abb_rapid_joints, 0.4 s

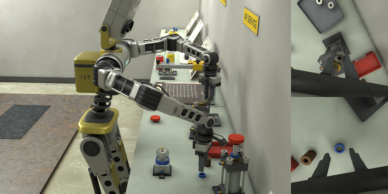R joints 88 48 -117 85 -89 61 -127, 476 -294 54, 0 0 -100, -28 -96 0, 50. L joints 96 30 -100 81 -84 83 -84, 513 141 201, 0 0 -100, 71 -71 0, 24. Torso joints 463. Base. Camera 388 -1694 865, -10 93 -34, 99 11 0
T_ROB_R: MoveAbsJ [88.0,48.1,-117.2,85.2,-88.9,61.1,-126.6], vmax, fine, tool0;
T_ROB_R: g_MoveTo 49.8;
T_ROB_L: MoveAbsJ [95.8,29.5,-100.4,81.4,-84.0,83.3,-84.0], vmax, fine, tool0;
T_ROB_L: g_MoveTo 24.0;
Set_torso [463.1];
Set_base [0.0,0.0,0.0];

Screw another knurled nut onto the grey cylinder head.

T_ROB_R: MoveAbsJ [88.0,48.0,-117.2,85.1,-88.8,61.2,-126.7], vmax, fine, tool0;
T_ROB_L: MoveAbsJ [94.9,29.4,-99.5,81.3,-84.7,83.5,-135.8], vmax, fine, tool0;
T_ROB_L: g_MoveTo 0.0;
